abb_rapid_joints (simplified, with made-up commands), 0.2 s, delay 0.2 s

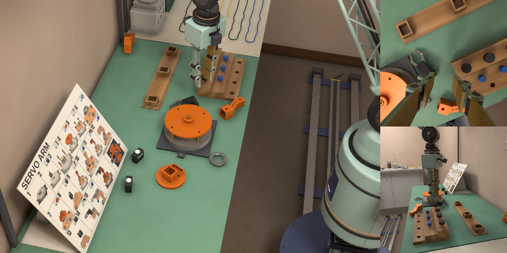R joints 19 30 119 2 31 13, 639 -205 124, 0 1 -100, -55 -84 -1, 44. Torso joints 55. Base. Camera 419 1253 1339, 12 -70 -71, -98 -21 4
MoveAbsJ [19.0,30.1,119.0,1.5,31.2,12.8], v10, fine, tool0;
g_MoveTo 43.5;
Set_torso [54.8];
Set_base [0.0,0.0,0.0];

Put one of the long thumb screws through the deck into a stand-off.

MoveAbsJ [22.8,31.2,117.4,0.1,31.6,-4.9], v150, fine, tool0;
